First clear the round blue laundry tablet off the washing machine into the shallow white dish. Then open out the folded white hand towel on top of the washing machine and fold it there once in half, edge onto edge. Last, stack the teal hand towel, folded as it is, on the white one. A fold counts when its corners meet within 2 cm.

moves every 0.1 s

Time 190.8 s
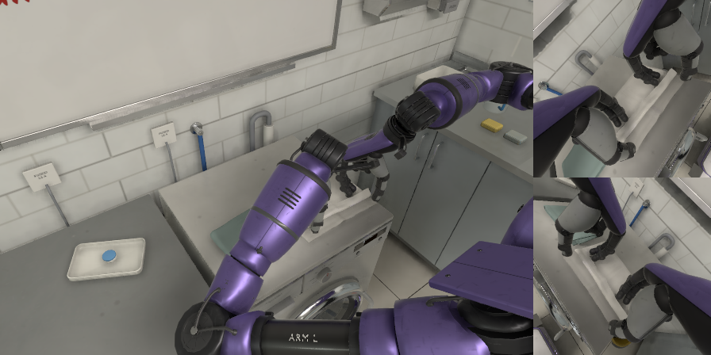C542 R581713466517598487420521556061t526538718i541626720m511626720r483570616l463568604e698642523 L535713437506598479526478406061t526461718i542374720m511374719r483430615l463432604e478681327

R508495489 L508494489
R507496489e499499500 L507495490
R505497493 L505497494
hold
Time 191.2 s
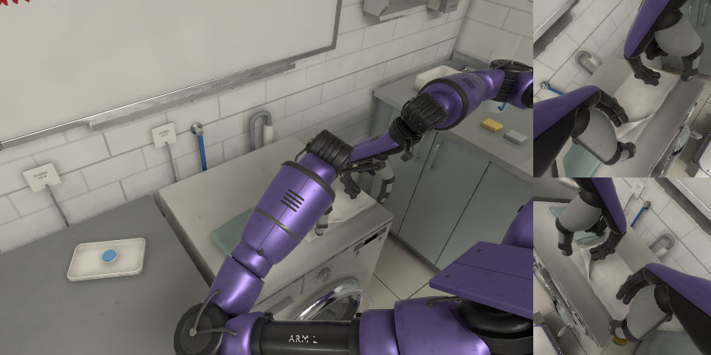C542 R584711463517598488420521556061t526538718i541626720m511626720r483570616l463568604e698641523 L537711434506598479526478406061t526461718i542374720m511374719r483430615l463432604e477681326

R500499500
hold
hold
hold
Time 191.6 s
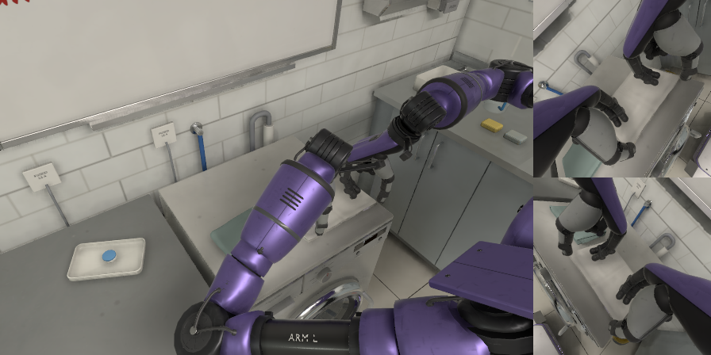C542 R584711463518597487420522556061t526538718i541626720m511626720r483570616l463568604e697641523 L537711434506597478525477406061t526461718i542374720m511374719r483430615l463432604e478681327

R501494499 L499494499501501500500
R502489500501500501500 L497488499501502500500
R503482501501499501500 L495480499502503501500
R505479502501499501500 L493475500503505501500
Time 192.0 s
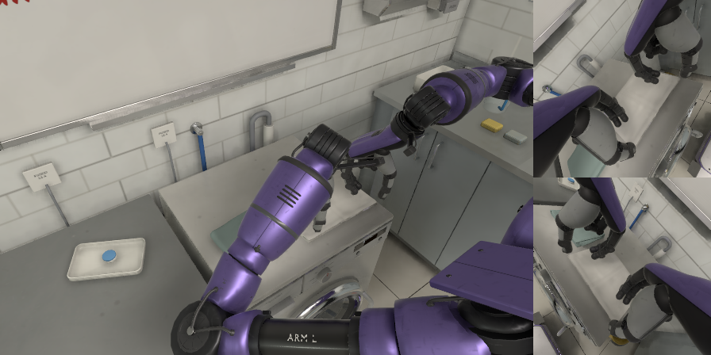C542 R584706464517598488419521556061t526538718i541626720m511626720r483570616l463568604e698639524 L535705434504598480522480404061t527461718i542374720m511374719r483430615l463432604e476679326

R507476505501499501500 L489475500503507500500
R509476508501499502500t500499500i500501500m500501500 L485480498503508500500t500501500
R512478511501499502500 L480485497504509500500
R515481513501499502500t500497500i500502500m500502500e524493506 L477490496504510500500i500499500m500499500
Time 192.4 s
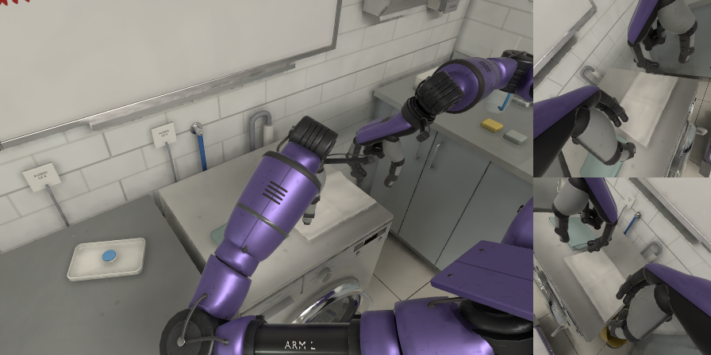C542 R588696468513599491418516555062t526538718i541626720m511627720r483570616l463568604e704634526 L528698434501599485508485401061t526462718i542374720m511374719r483430615l463432604e473674320

R518483516502498502500i500502500 L474493495504511499500t500501500
R520484520502499502500t500496500i500503500m500503500 L471495493504512499500t500502500i500499500m500499500
R523484522501499502500i500503500 L469494492504512499500i500499500m500499500
R526485523501499502500t500497500i500503500m500503500 L469495491504512499500i500499500m500499500
